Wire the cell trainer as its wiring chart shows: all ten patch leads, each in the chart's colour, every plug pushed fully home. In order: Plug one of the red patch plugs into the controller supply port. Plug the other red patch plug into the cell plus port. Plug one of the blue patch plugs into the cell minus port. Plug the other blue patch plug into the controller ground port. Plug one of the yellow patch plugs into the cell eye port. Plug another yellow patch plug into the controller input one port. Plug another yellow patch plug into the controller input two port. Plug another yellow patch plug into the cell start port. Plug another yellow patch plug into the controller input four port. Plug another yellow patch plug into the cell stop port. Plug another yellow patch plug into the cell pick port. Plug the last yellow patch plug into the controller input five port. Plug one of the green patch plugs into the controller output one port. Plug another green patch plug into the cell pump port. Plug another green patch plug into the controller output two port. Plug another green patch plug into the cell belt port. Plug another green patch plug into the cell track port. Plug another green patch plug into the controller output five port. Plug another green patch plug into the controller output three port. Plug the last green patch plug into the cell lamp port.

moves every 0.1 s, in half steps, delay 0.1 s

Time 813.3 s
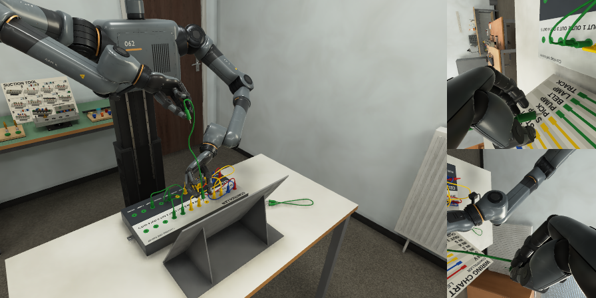C528 R472566435567566467543502590001t517536624i524549624m506557625r486542556e352496422 L485640439532567433593492536025t517475624i525432625m506435625r487460566e521577554

Lt500496500i500504500m500505500
Lt500495500i500504500m500505500
Lt500495500i500505500m500505500
Lt500495500i500505500m500505500
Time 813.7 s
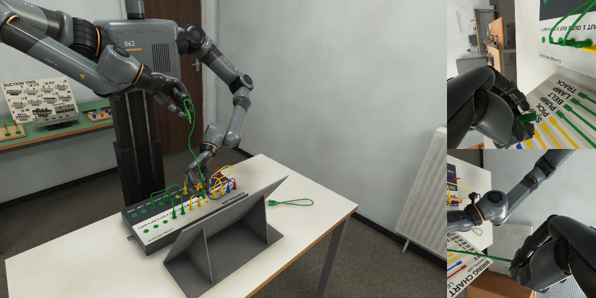C528 R472566435567566467543502590001t517536624i524549624m506557625r486542556e352496422 L485640439532567433593492536015t517470624i525437625m506441625r487460566e521577554

Lt500495500i500505500m500505500
Lt499500500i500505500m500500499
Li500505500
Lt500498499i500502500m500502499
